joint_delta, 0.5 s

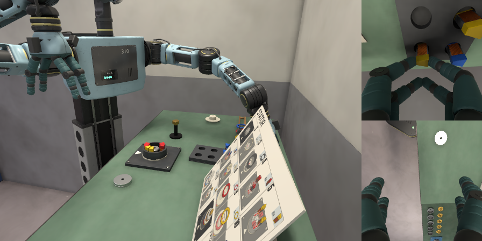R joints 110 78 -75 123 113 -115 23, 341 -304 321, 0 0 -100, 88 47 0, 112, tips 19 -66 131, 19 66 131, -19 66 131, -19 -66 131. L joints 87 20 -109 50 79 -60 -28, 690 228 59, 37 16 -91, -41 91 0, 13, tips 19 15 130, 19 -14 131, -19 -4 127, -19 7 127. Torso joints 729. Base. Camera 948 -501 451, -65 68 -35, 72 69 0

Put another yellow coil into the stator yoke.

R499502499503499502500500t500500500i500500500m500500500r500500500 L576561508639496437541487t499486495i500524489m500513493r500487493 T502 B500500500
